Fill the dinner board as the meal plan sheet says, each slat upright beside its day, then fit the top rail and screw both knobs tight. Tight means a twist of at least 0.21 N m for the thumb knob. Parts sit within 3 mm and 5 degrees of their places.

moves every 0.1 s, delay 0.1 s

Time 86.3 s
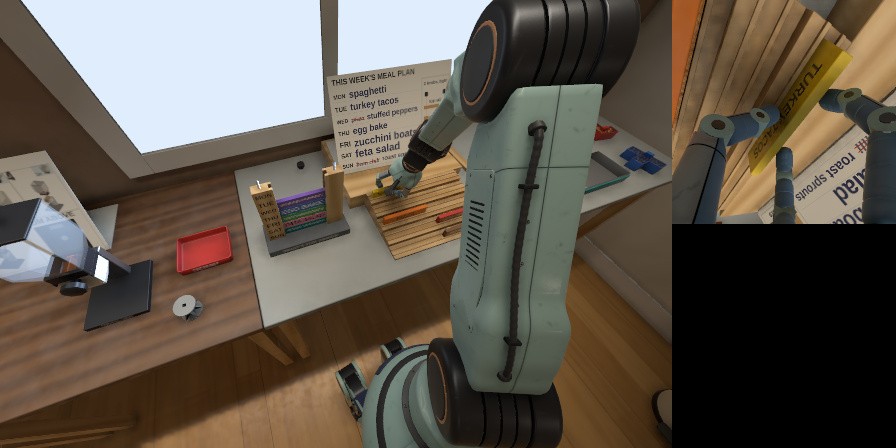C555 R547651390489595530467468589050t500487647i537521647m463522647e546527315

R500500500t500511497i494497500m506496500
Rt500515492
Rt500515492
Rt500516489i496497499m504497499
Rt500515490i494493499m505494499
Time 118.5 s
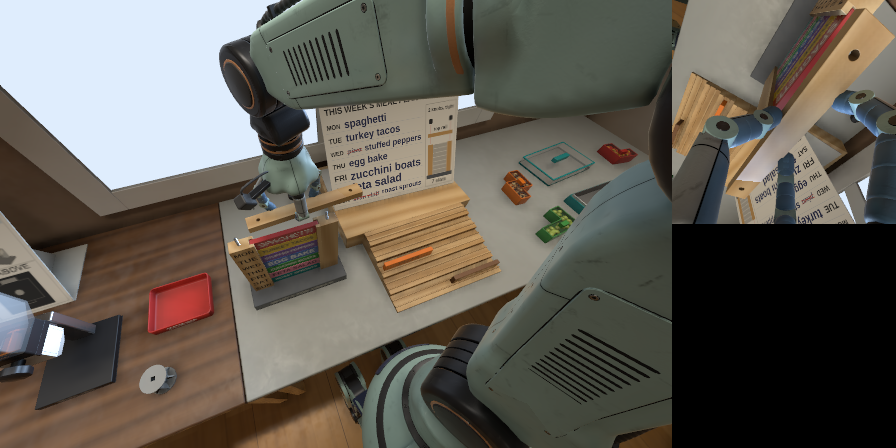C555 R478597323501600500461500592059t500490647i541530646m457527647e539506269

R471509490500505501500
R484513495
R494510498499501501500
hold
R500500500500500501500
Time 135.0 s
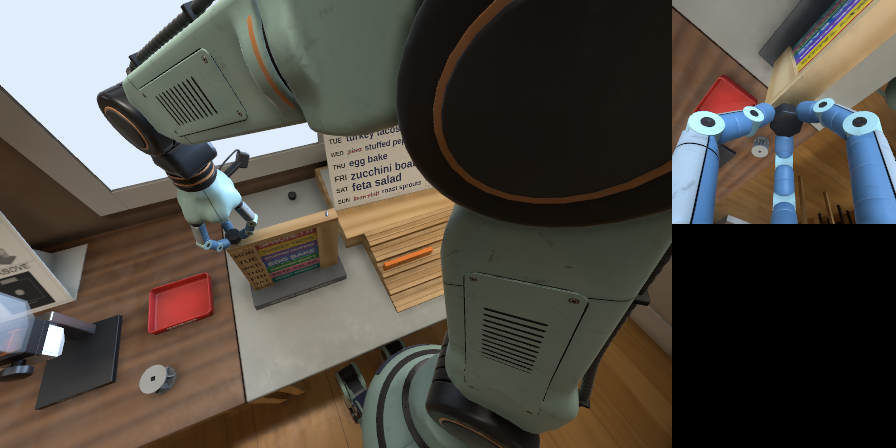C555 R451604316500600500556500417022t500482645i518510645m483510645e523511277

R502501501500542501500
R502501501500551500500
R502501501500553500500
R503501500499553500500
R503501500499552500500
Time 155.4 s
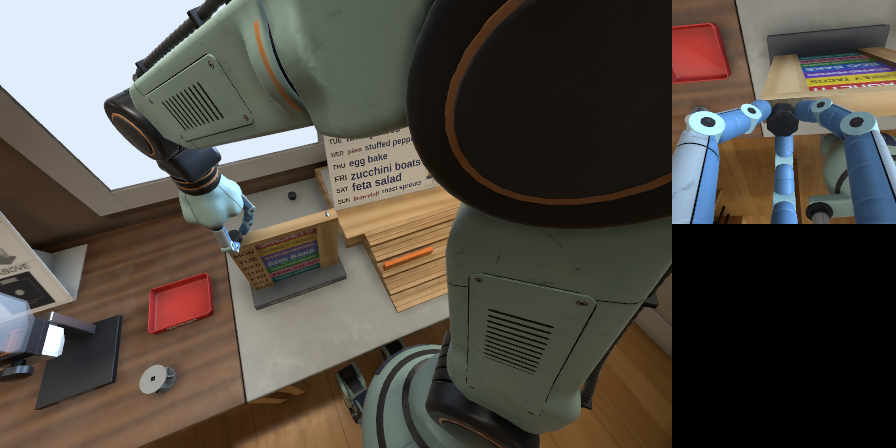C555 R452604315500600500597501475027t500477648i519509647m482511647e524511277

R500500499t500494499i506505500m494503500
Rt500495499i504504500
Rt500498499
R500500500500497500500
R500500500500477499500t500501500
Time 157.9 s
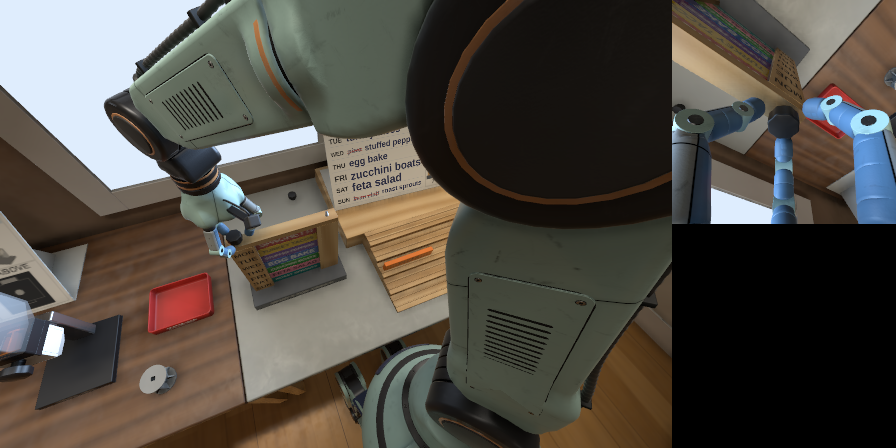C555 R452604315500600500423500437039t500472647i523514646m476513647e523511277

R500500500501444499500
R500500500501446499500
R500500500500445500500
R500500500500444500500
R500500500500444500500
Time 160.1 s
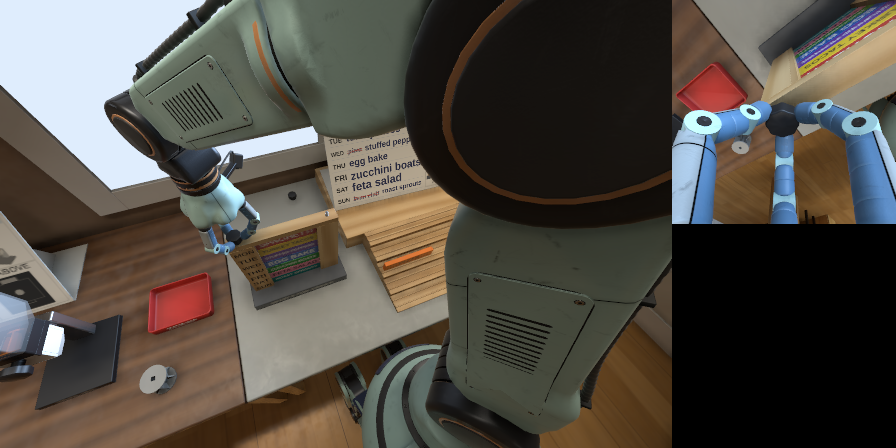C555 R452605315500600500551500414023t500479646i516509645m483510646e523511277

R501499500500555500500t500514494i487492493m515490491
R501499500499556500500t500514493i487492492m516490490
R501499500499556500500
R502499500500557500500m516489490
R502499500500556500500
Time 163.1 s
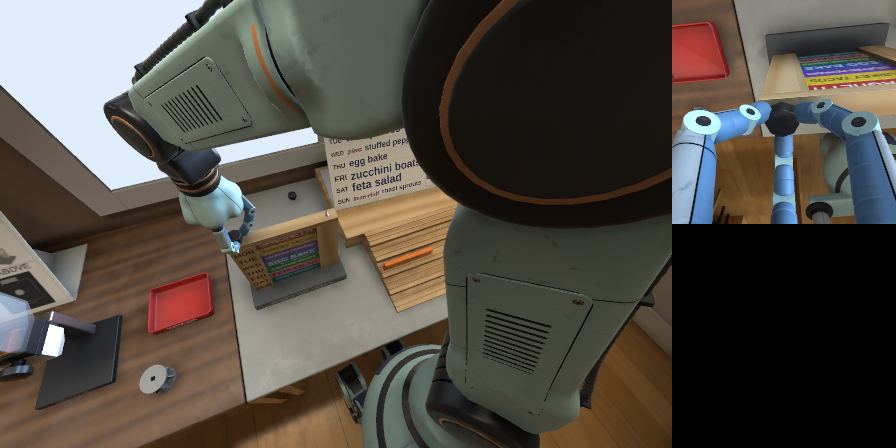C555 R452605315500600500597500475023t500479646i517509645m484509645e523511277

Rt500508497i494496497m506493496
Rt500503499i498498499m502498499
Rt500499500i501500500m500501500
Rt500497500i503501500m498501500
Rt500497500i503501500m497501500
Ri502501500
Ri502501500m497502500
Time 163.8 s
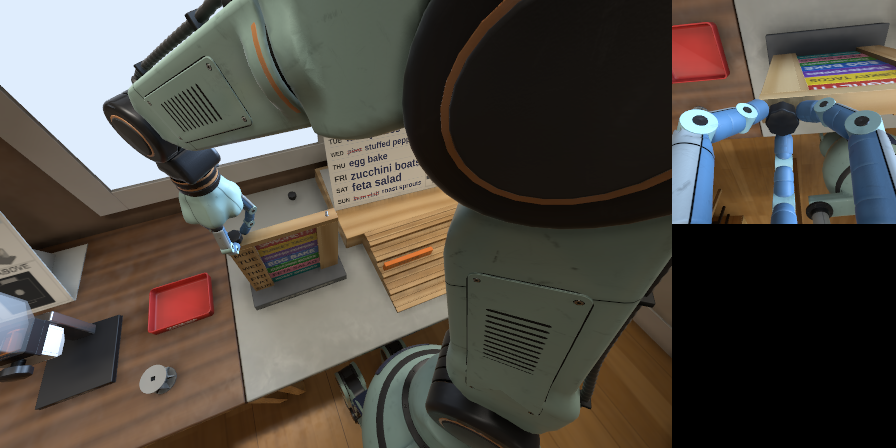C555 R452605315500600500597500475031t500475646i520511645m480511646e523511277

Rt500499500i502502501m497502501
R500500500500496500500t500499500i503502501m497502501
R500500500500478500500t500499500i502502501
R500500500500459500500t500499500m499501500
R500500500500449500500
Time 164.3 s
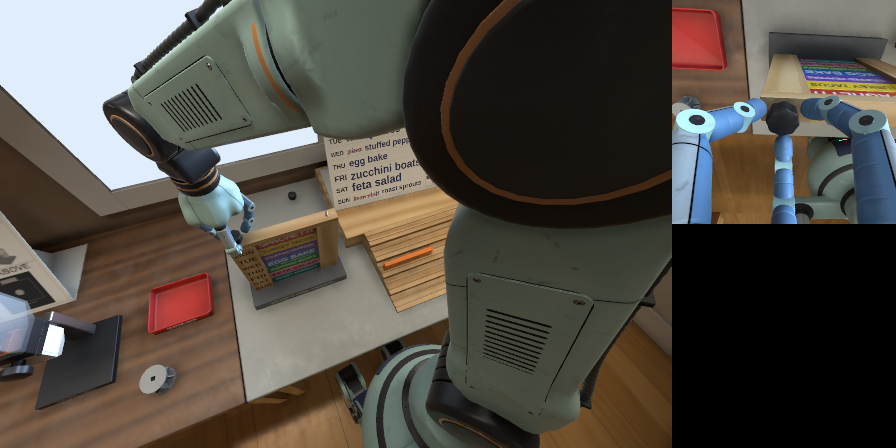C555 R452605315500600500600500507036t500473646i523513646m477513646e523511277

R500500500500448500500i501501500
R500500500500447500500
R500500500500447500500
R500500500500448500500
R500500500500447500500
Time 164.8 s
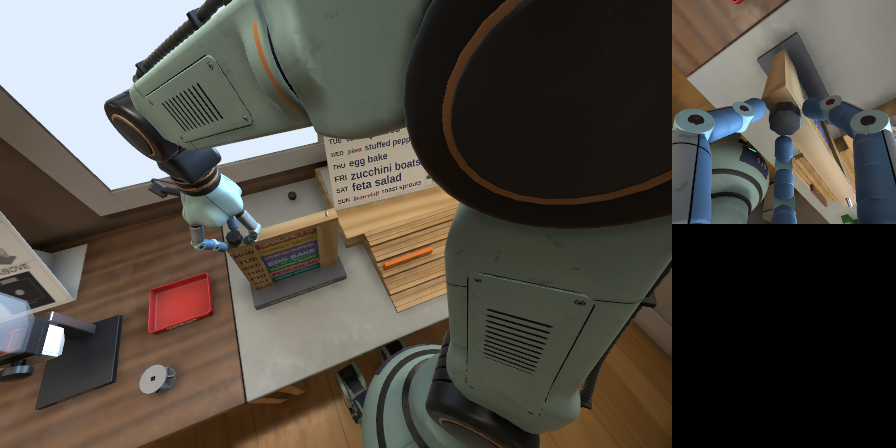C555 R452605315500600500541500591038t500473646i523514646m477513646e523511277

R500500500500447500500
R500500500501447500500
R500500500501448500500
R500500500500447499500
R500500500500447499500
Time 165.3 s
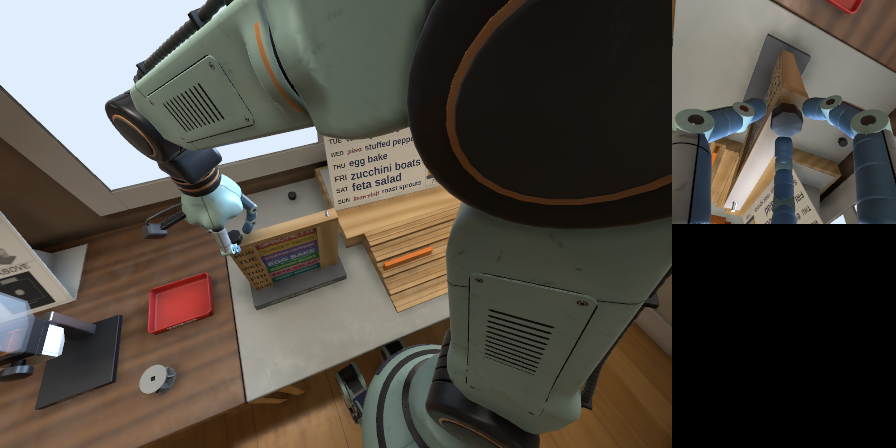C555 R452605315500600500454500589038t500473646i524514646m477513646e523511277

R500500500500448500500
R500500500500448500500
R500500500501447500500
R500500500501447500500
R500500500500447499500
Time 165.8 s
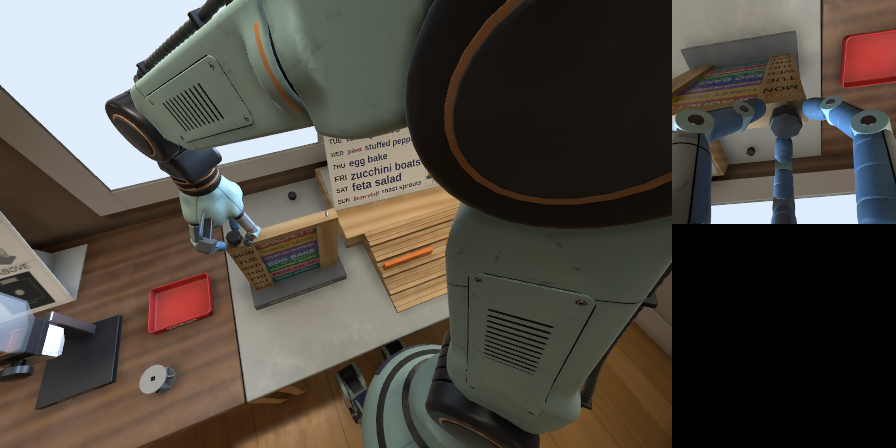C555 R452605315500600500401499510038t500473646i524514646m477513646e524511277

R500500500500447499500
R500500500500448500500
R500500500500448500500
R500500500501447500500
R500500500501448500500
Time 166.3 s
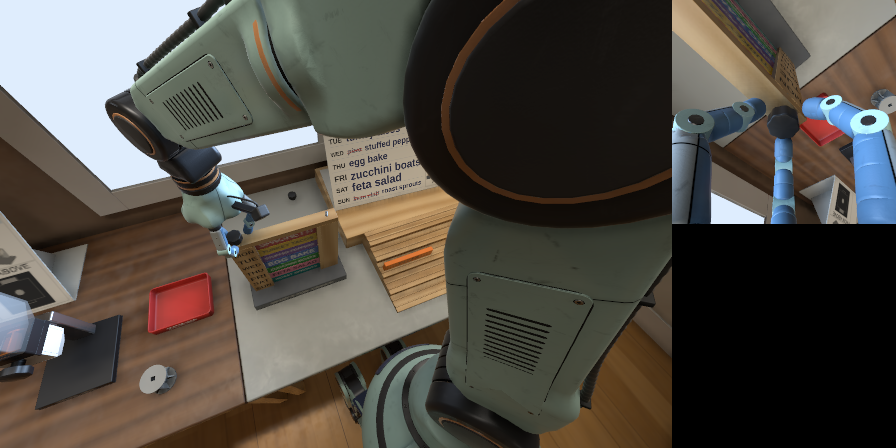C555 R452605315500600500445500416038t500473646i524514646m477513646e523511277

R500500500500452500500
R500500500500470500500
R500500500500489500500
hold
hold
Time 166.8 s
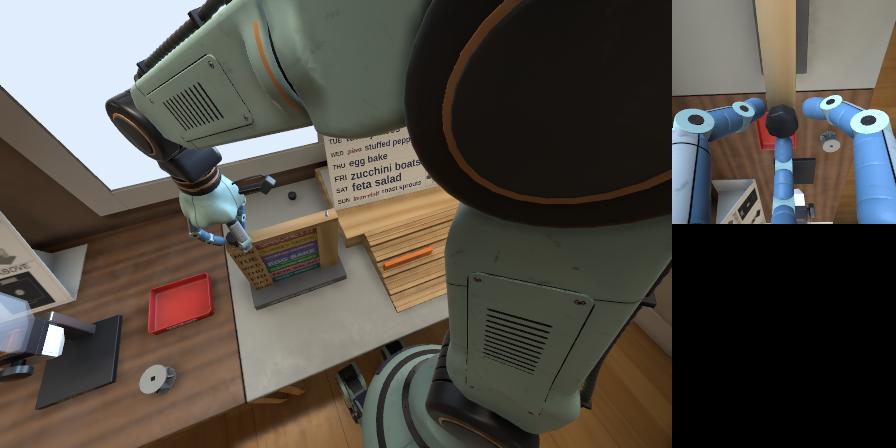C555 R452605315500600500479499402038t500473646i524514646m477513646e523511277

Rt500505500i496497500m505498500
Rt500511500i490494500m510495500
Rt500508500i493496500m507496500
Rt500502499i496498498m505497498
Rt500508495i491495494m512492493
Rt500514492i485491490m519488488
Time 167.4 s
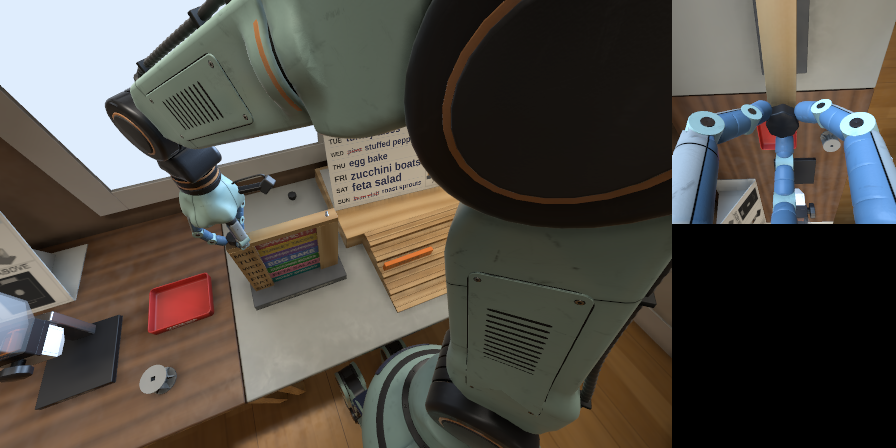C555 R452605315500600500479500402025t500479647i517510646m482511647e523511277

R500500500500504500500t500512494i488493493m515490491
R500499500500521500500t500509496i492496496m511492493
R500499500500540500500
R501499500500549500500
R501499500500551500500t500510496i490494495m513490493
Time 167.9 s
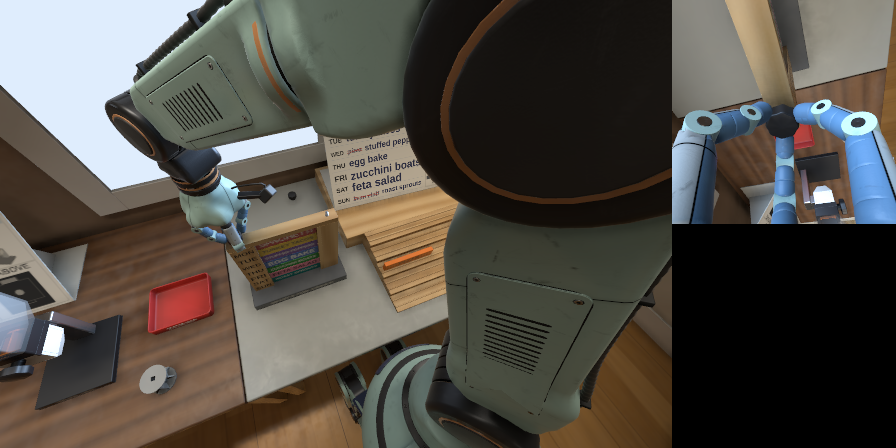C555 R452605315500600500442500418023t500480646i516509645m483511646e523511277

R501499500500551500500t500511495i489492494m515488491
R501499500499551500500t500513494i487491493m517487490
R501499500499551500500
R501499500500551500500
R502499500500551500500i487491492m516486489
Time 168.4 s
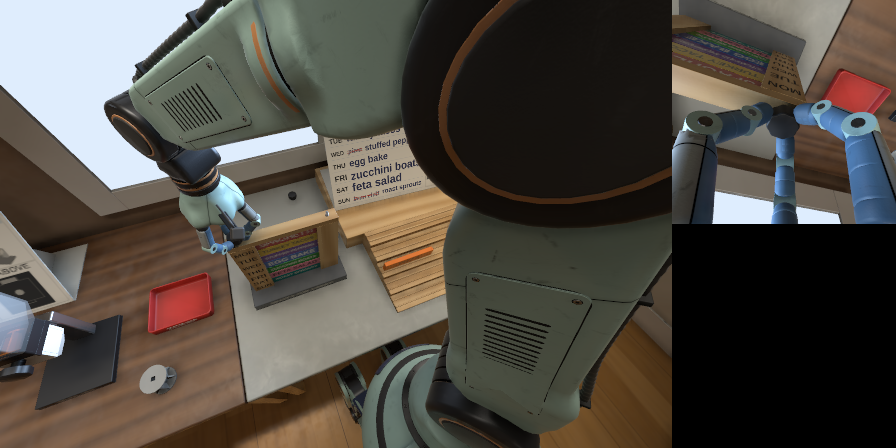C555 R452605315500600500400500510023t500481645i516510645m483512646e523511277

R502499500500551501500
R502499500500551500500
R502499500499550500500
R502499500499551500500
R502499499500551500500
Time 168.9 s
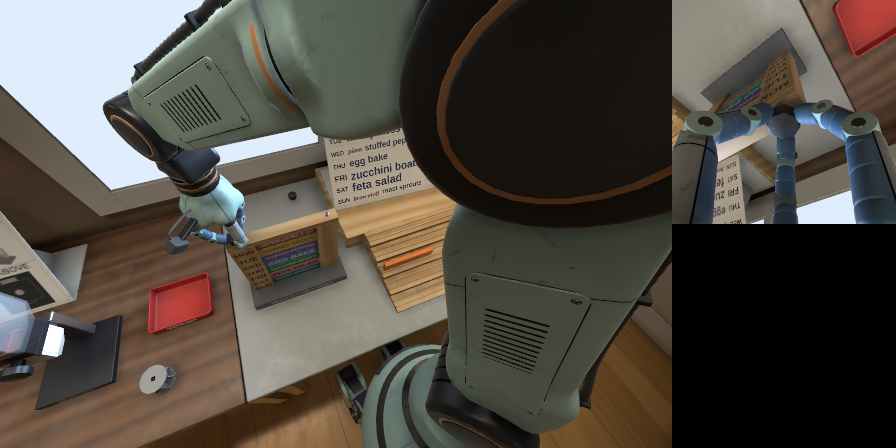C555 R452605315500600500442500582023t500481645i516509645m484512645e523511277

R502499499500551500500i485492492m514485490
R502499499500551500500
R502499499500551500500
R502499499500550500500
R502499499500551501500i484494492m512483491
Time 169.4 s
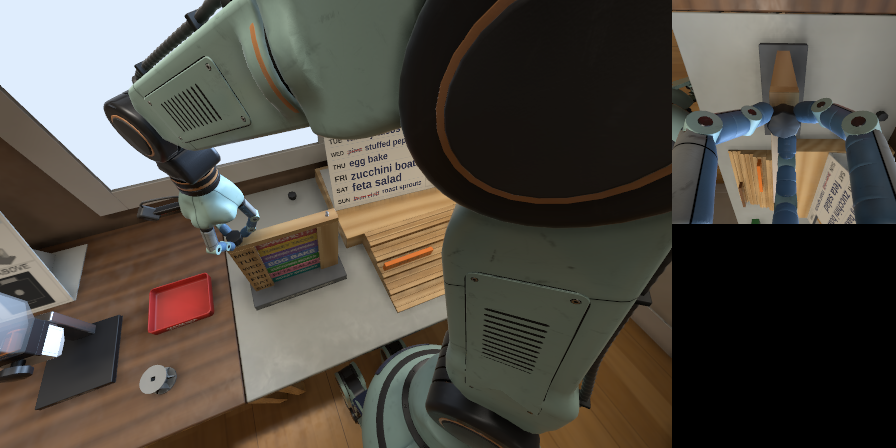C555 R452605315500600500542500591023t500480646i518507645m486513645e523511277

R501499499500548501500
R500499499500531500500i480497491m509482491
Ri477500491m509485493
Rt500513493i477502491m509484492
hold
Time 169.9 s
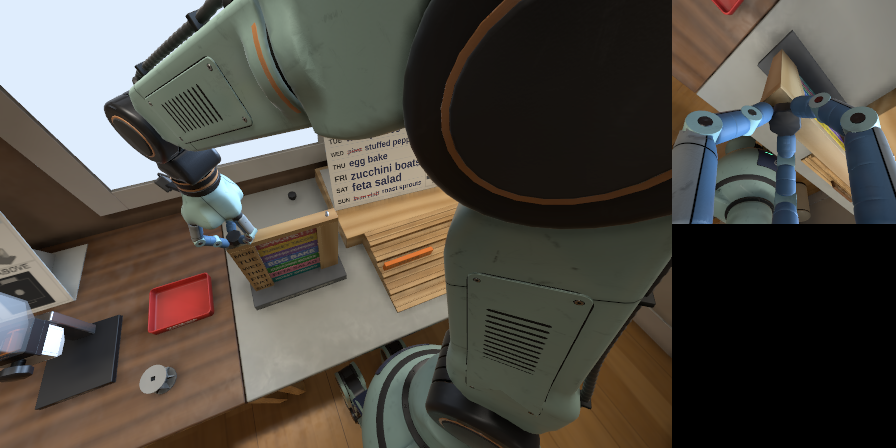C555 R452605315500600500577500563022t500481645i520504645m485511645e523511277

Rt500515492i475502489m513481489
Rt500518490i471500486m516479486
R501499500500503500500i470500485
R501499500500513500500t501518490m516478485
R501499500500523500500i470501485
R502499500500518500500
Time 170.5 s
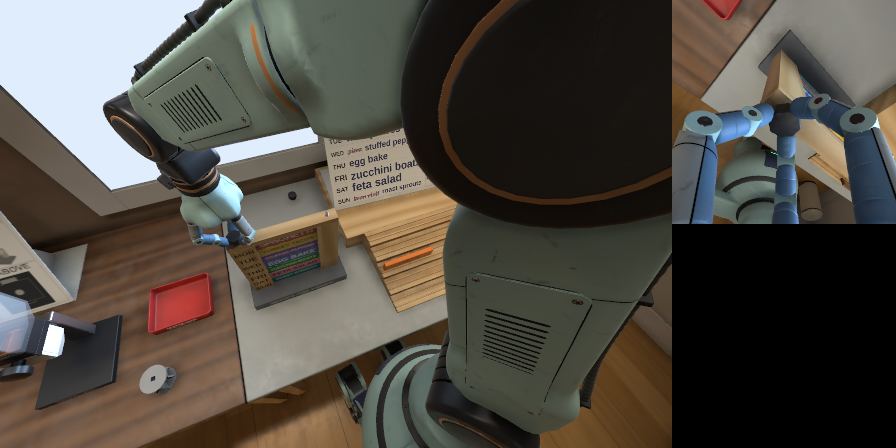C555 R452605315500600500587500549022t500481645i519504645m485511645e523511277

Rt501518490i469502485m516477485
hold
Rt501518490i469504485m516476485
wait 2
R502499500500503500500t501518491i468505485m516475485
R502499500500510500500t501518491i468506485
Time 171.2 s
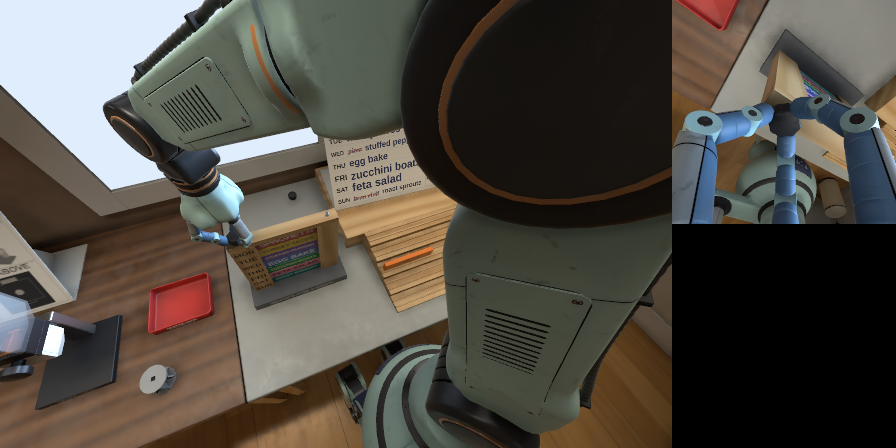C555 R452605315500600500590500544022t500481645i519504645m485511645e523511277

R502499500500516500500t501518490m515475484
R502499499500513500500t501518490
Rt501518491m515474484
Rt501518491
Rt502518491
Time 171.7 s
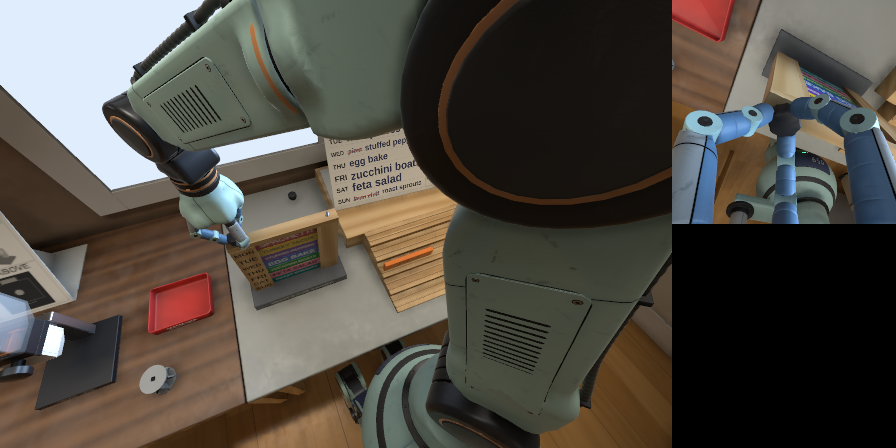C555 R452605315500600500595500530022t500481645i519504645m485511645e523511277

Rt501514493i474503489m515481488
Rt500505498i492499497m505494497
Rt500499500i501501500m499500500
Rt500497500i502503500m497501500
R501500500t500496500i503504500m495502500
Rt500484500i512512500m484507501
Rt500484501i514513501
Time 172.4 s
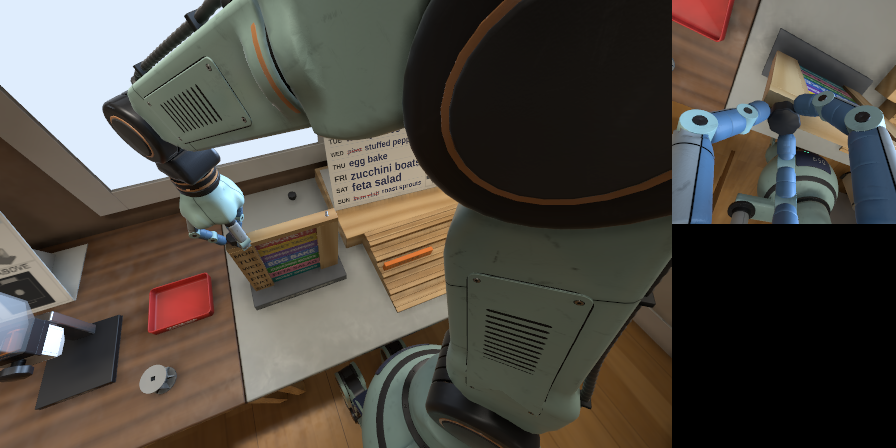C555 R452605315500600500596499529037t500473646i526508645m479514645e523511277

Rt500490501i508511501m489504501
Ri502505501
Ri499502501
R500498500
R500488501m499501500
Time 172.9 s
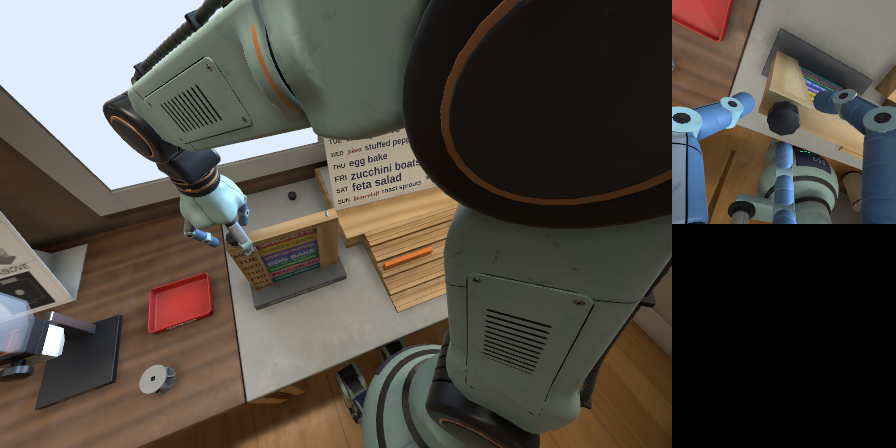C555 R452605315500600500596499529058t500463647i533519647m469518646e523511277

R501478503500498500500i499500500
R502479513500491500500
R503485524500485500500
R504495530500482500500
R504500532500481500500
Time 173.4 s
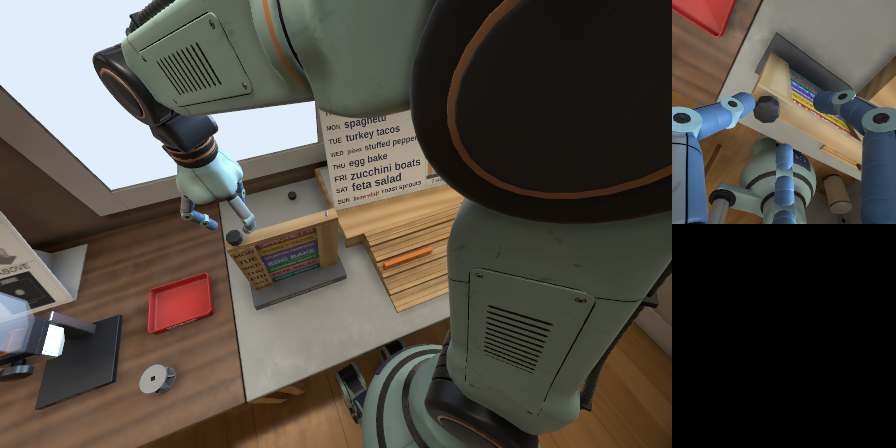C555 R453596324500600500588500547059t500463647i533519647m468519646e524511279

R505502532500481500500
R505502532500481500500
R505503531501480500500
R504503531501481500500
R504506532501481500500
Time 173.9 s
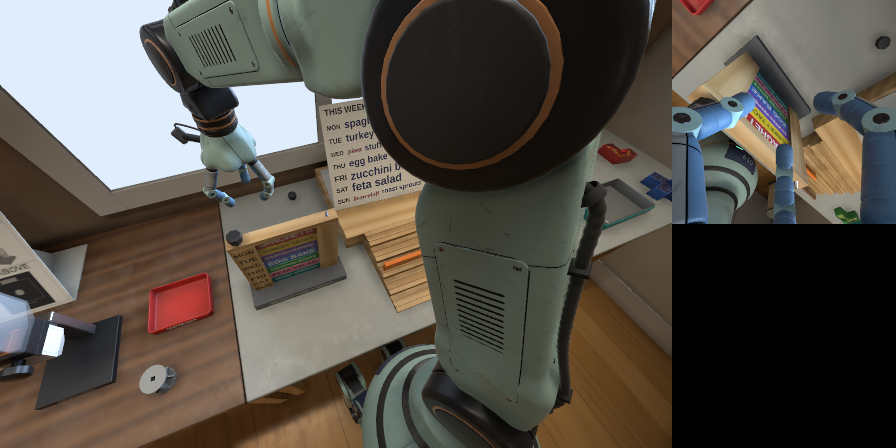C555 R455597341500600500566500575059t500463647i533519647m468519646e520515286

R504510533501480500500
R505516534501480500500
R505523535500481499500
R505531536500481499500
R505537537501481500500
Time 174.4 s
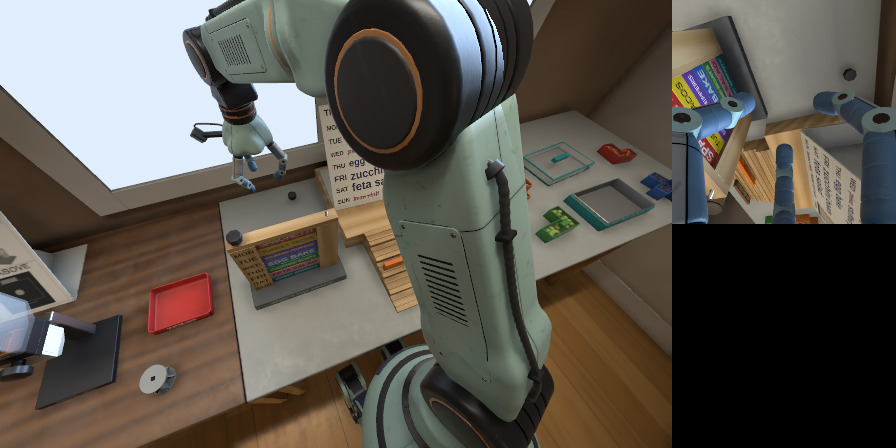C555 R458608360500600499534501594059t500463647i533519647m468519646e514523298

R505541536501481500500
R505542535501482500500
R505544536501482500500
R505544535501482500500
R505544535501482501500
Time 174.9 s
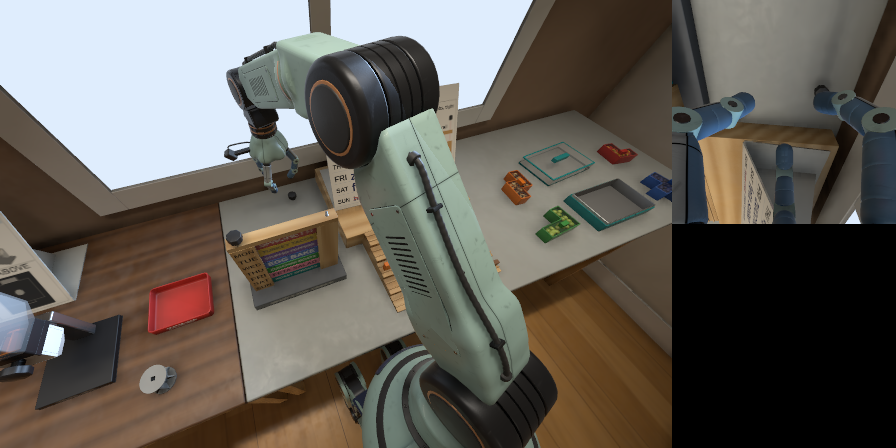C555 R461631379501600499500501600059t500463647i533519647m468519646e508538314

R505543535501483501500
R505542534501483500500
R505540532501484500500
R503530525501488500500
R502521517501492500500
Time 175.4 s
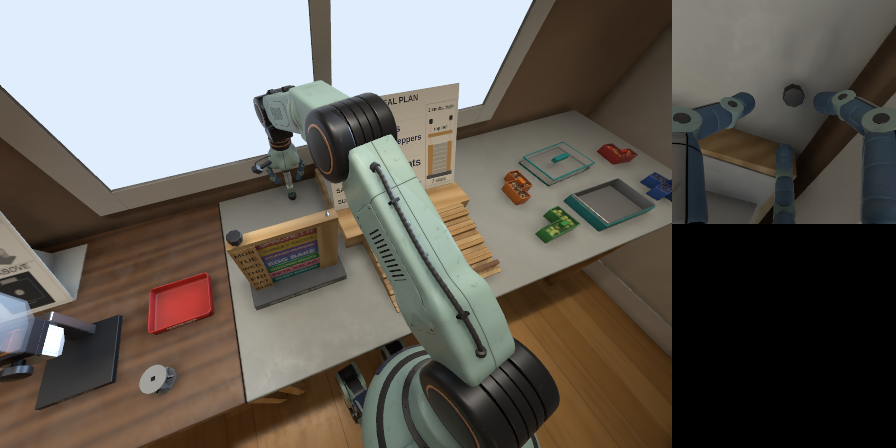C555 R463653397500600499469501595059t500463647i533519647m468519646e505559327

R501510508501495500500
R500503502
hold
hold
R498508500
R496517499
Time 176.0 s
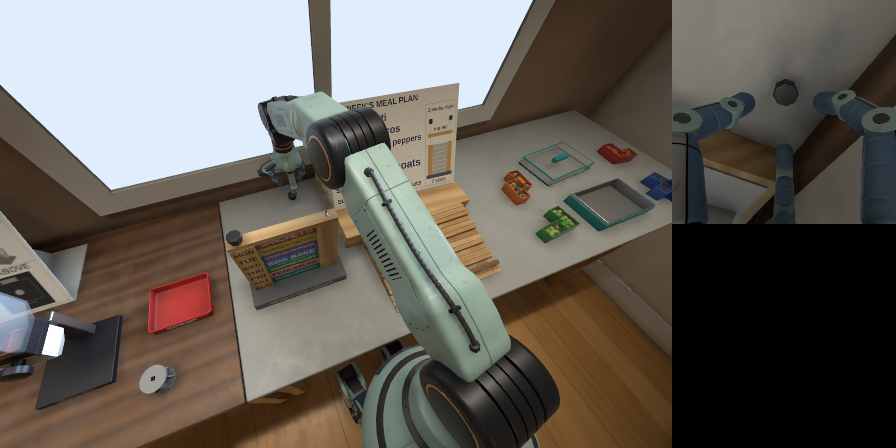C555 R463655399500600500467500594059t500463647i533519647m468519646e505563329

R496521499
R497520500
R499519500
R500516500
R500509499
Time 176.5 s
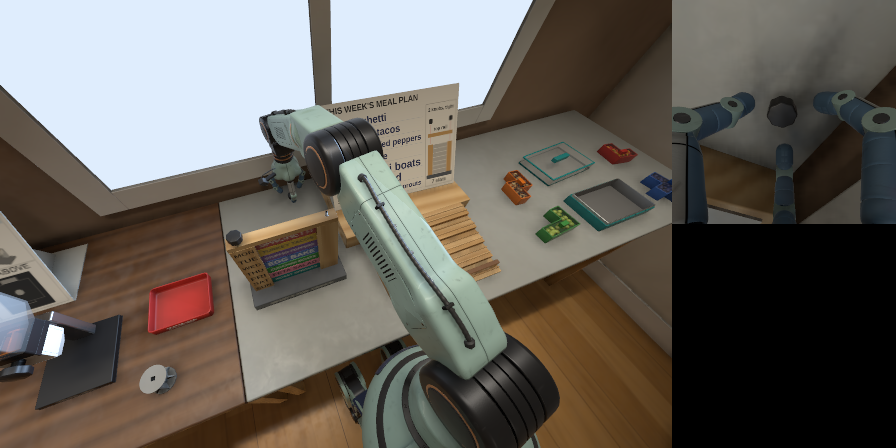C555 R462666399500600500467500594059t500463647i533519647m468519646e503569331

hold
hold
hold
Rt500506500i494497500m504497501
Rt500512500i489494500m509494501
Rt500512500i489494500m510494500
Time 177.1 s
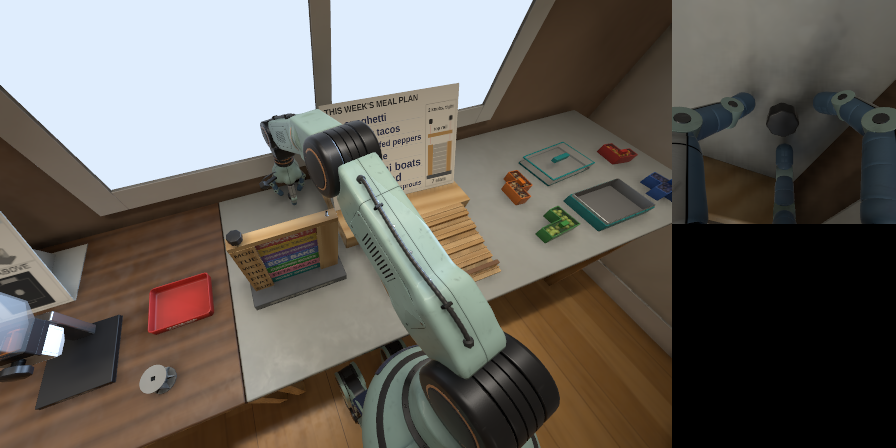C555 R462667398500600500467500594053t500466647i530517647m470518647e503569331

Rt500512500i489494500m511493500
Rt500511500i489494500m511494500
Rt500503499i496498498m504498498
Rt500507497i490494495m510494495
Rt500513493i483490490m517490490
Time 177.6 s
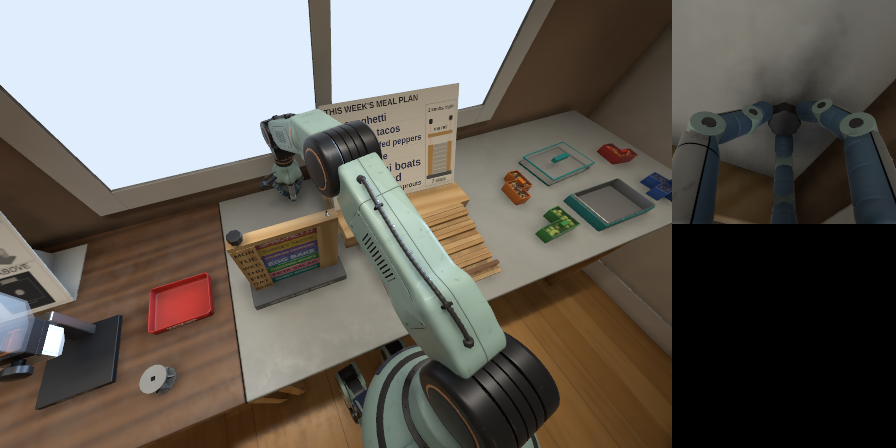C555 R462667398500600500467500594026t500480647i518510647m481511647e503569331

Rt500516492i480489488m520489489
Ri481489489
Rm518490490
hold
Rt500514493
R500499500
R500489500
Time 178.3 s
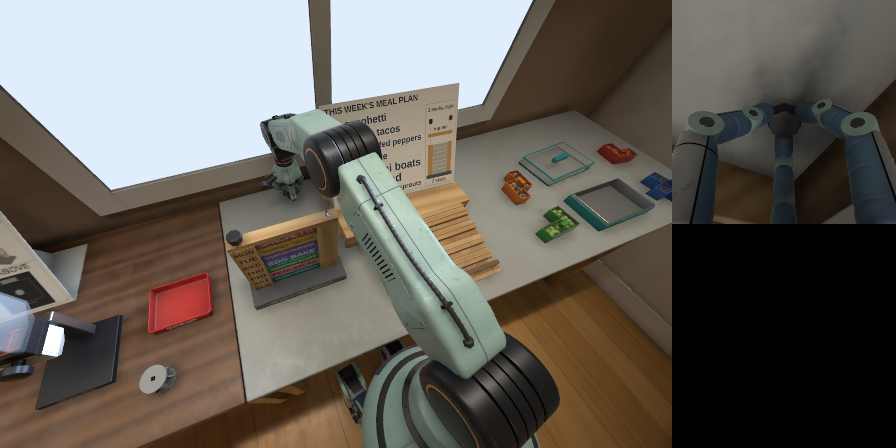C555 R462667398500600500467500594023t500481646i517510646m482510646e503569330

R501477499500499500500
R504466494500495500500
R507459488500490500500
R509458483500485500500
R510461480499482500500
